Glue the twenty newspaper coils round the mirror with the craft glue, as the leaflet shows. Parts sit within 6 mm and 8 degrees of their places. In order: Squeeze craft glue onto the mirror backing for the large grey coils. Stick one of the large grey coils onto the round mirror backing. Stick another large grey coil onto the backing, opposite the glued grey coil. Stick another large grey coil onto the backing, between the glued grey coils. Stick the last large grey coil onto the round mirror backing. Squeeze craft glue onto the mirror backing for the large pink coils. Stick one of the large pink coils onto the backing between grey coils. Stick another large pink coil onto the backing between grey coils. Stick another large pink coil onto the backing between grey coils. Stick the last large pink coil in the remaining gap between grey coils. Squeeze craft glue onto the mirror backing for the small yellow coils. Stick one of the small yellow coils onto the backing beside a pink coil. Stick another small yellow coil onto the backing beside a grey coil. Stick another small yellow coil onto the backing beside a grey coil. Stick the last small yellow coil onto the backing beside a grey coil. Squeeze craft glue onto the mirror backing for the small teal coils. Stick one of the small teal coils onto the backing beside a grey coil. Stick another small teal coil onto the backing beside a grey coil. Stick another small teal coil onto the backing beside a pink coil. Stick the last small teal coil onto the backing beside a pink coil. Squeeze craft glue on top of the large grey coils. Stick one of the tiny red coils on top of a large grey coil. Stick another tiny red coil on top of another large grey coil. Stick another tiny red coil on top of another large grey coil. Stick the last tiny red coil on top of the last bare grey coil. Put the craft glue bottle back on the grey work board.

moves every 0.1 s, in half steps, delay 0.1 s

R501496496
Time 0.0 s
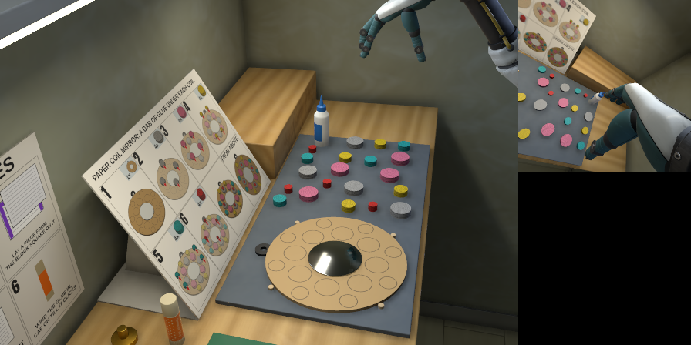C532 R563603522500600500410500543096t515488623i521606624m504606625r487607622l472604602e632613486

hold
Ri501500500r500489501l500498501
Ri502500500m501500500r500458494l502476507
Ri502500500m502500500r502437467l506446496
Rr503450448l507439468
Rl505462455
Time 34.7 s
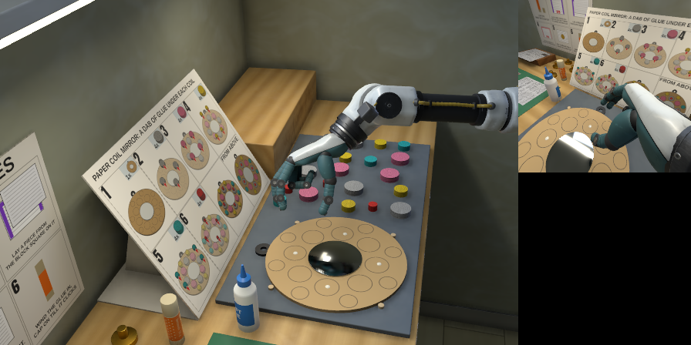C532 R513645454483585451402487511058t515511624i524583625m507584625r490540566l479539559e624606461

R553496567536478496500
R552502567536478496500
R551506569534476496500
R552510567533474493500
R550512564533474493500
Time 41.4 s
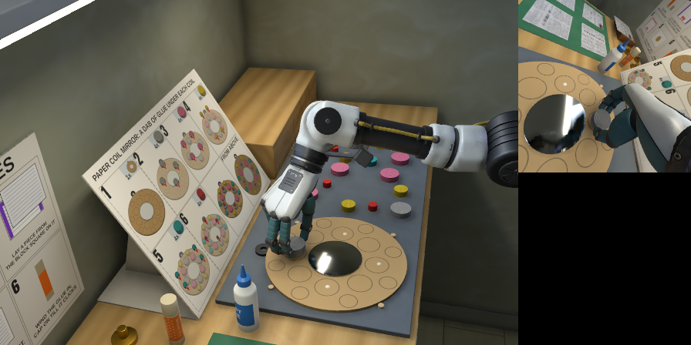C532 R506660444500600500431500428034t515521624i523570626m506570625r490542556l478542551e596615439

hold
R503500497
R503504497
R503506497
R503506497
R503506497
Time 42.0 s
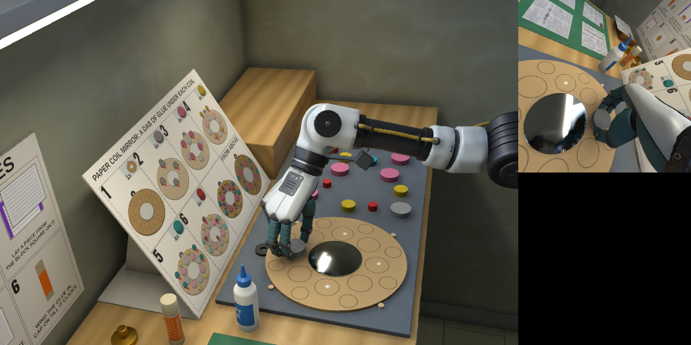C532 R507661444500600500431500428034t515521624i523570626m506570625r490542556l478542551e596615438

R503504497
hold
hold
hold
hold
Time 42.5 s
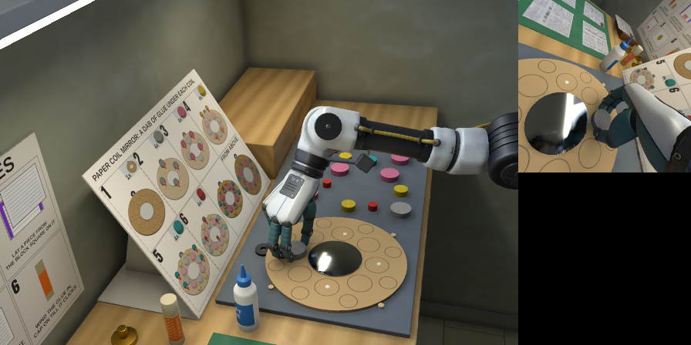C532 R507662444500600500431500428034t515521624i523570626m506570625r490542556l478542551e597615438

hold
hold
R503498499
R501496496
R500496496
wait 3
R503498499
R504500501
hold
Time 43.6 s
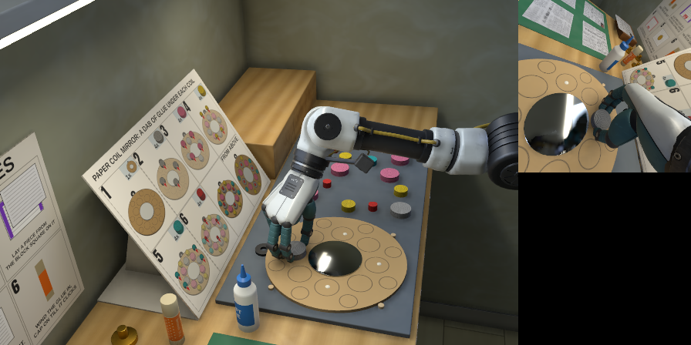C532 R507662444500600500431500428034t515521624i523569626m506570625r490542556l478542551e596615438

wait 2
Rt500506499i500497499m500497499
Rt500501500i500499500m500499500
Rt500498500i500502500m500502500
Rt500496500i500504500m500504500
Rt500495500i500508500m500506500r500499502l500499501
Ri500508500m500506500r500498506l501497503
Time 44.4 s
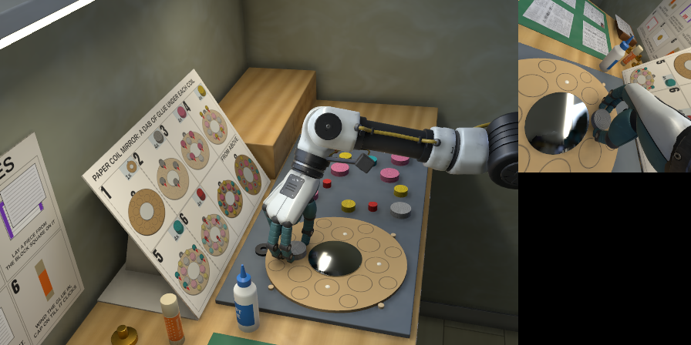C532 R507662444500600500431500428038t515519624i524571625m506572625r490542556l478542551e597615438

Rt500499500i500508500m500505500r500500505l501498506
Rm501504500r500500503l501498505
R501492498r500500502l500500502
R501478498r500500502l500500502
R507468503500504500500i500499500m500499500r500500502
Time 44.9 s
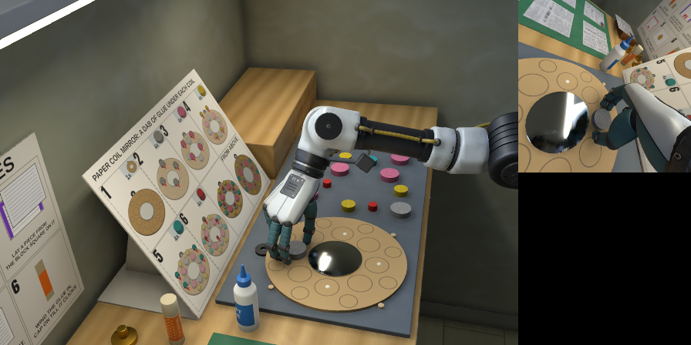C532 R507662444500600500431500428049t515516624i524580625m507580625r490541562l478539556e597615439

R522466510500512500500i500497500m500498500r500500502
R540472519500522500500t500496500i500502500m500502500r500500502l500500502
R553476524500534500500r500500502
R560482527500540500500i500503500
R564486529500544500500r500499501
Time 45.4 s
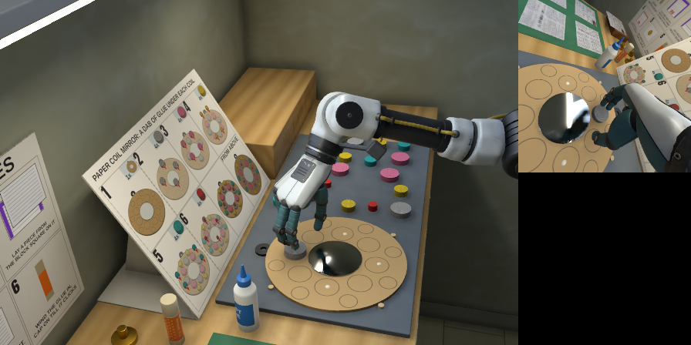C532 R515656448500600500419500441053t515513624i524582625m507581625r490541565l478539559e612615447

R564490529500544500500
R562492528500544500500
R562494528500542500500
R561494530500542500500
R561496530500544500500
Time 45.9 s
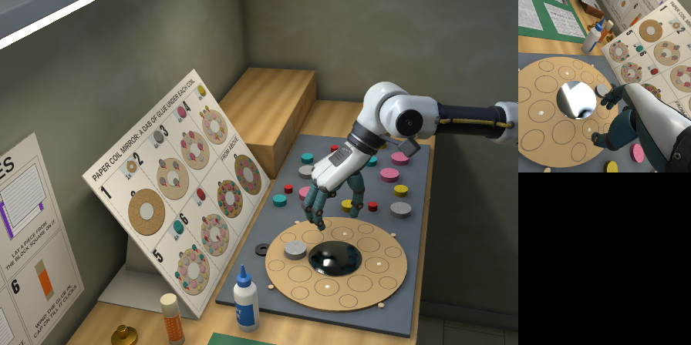C532 R528654455500600500405500470054t515513624i524582625m507581625r490540566l478539559e630611456

R559498531500544500500
R557500530500544500500
R559502531500544500500
R561504530500544500500
R562504528500544500500
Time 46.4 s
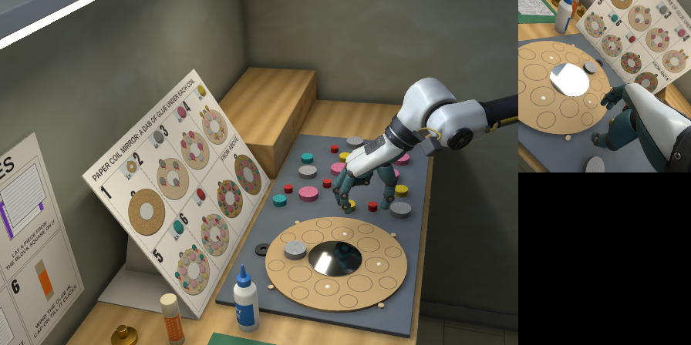C532 R545654464500600500401500510054t515513624i524582625m507581625r490540566l478539559e650593468

R561508525500542500500
R558512527500542500500
R549520523498534499500
R536528518498522499500
R524530511501510498500
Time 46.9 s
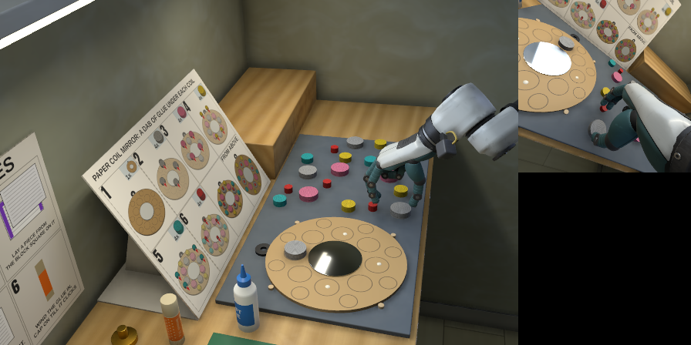C532 R558658471499600500409500541054t515513624i524582625m507581625r490540566l478539559e656581474

R511530506
R502522501
R499510497500500500500
hold
hold
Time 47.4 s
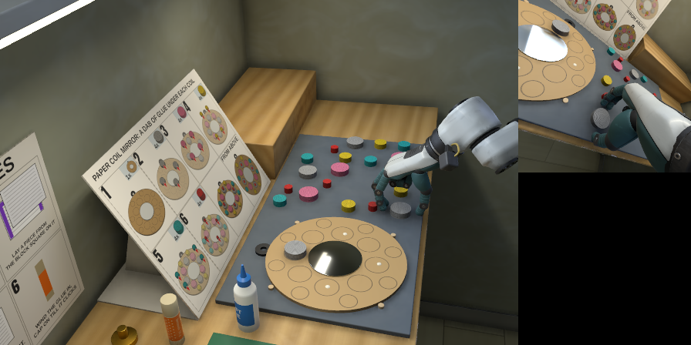C532 R561663472500600500410500543054t515513624i524582625m507581625r490540566l478539559e659588468

Rt500505500i500495500m500495500
hold
Rt500505500i500495500m500495500
Rt500504500i500495500m500495500
Rt500504500i500495500m500495500
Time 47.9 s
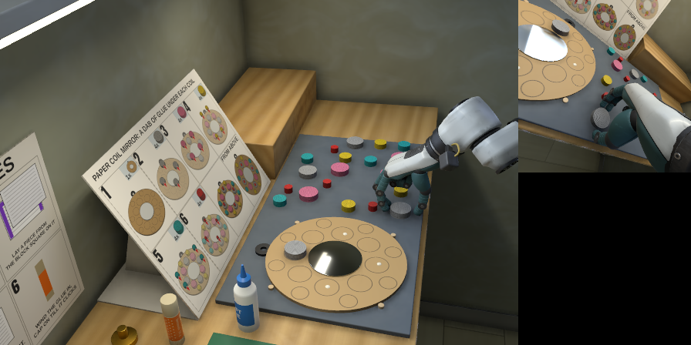C532 R561663472500600500410500543044t515517624i524576625m507576625r490540566l478539559e659588468

Ri500495500m500495500
Rt500504500i500495500m500495500
Rt500504500i500495500m500495500
Rt500501500i500499500m499500500
Rt501506499i500499499m499499499r500500499l501500499
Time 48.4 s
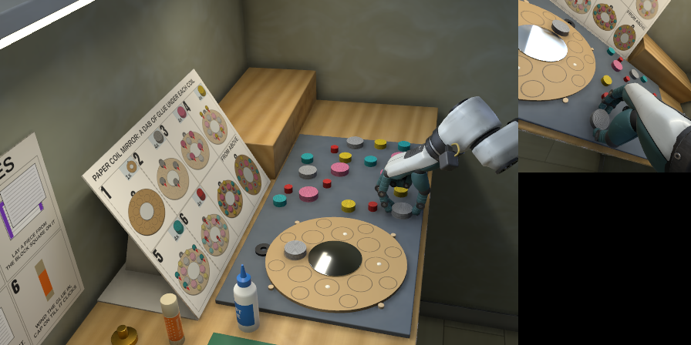C532 R561663472500600500410500543035t515520625i524570626m507570626r490540566l478539559e659588468

Rt501511498i499497499m500497498r500500497l501500497
Rt501512498i499495499m500495498
Ri499494499m500494499r500500497l501500497
Ri499493499r500500497l501500498
Rl500500498
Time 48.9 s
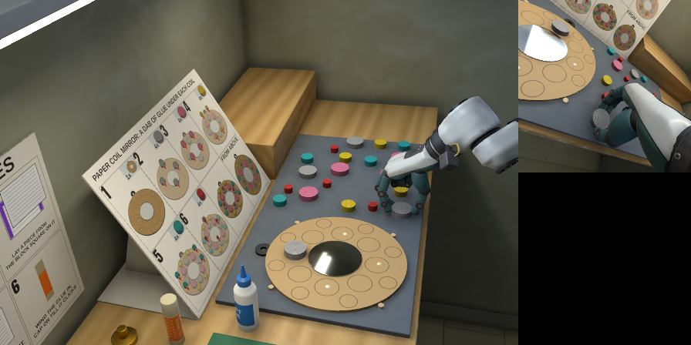C532 R561663472500600500410500543034t515522624i524571625m506570625r490540562l479539556e659588468

R496500499r500500497l500500498
R494500498
Rt500511498r500501497l500501498
hold
hold
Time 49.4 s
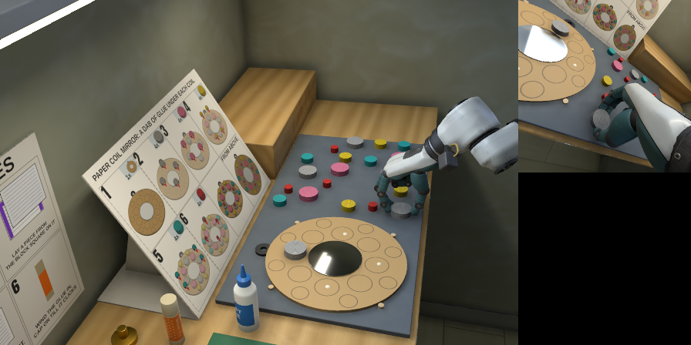C532 R560663472500600500410500543034t515521624i523570625m506570625r490540558l479540553e659589467

R498488499i500495499r500501498l500501498
R498476499
R496468494500496500500
R492468486500490500500t501512498r500502499l500501500
R487474473500478500500
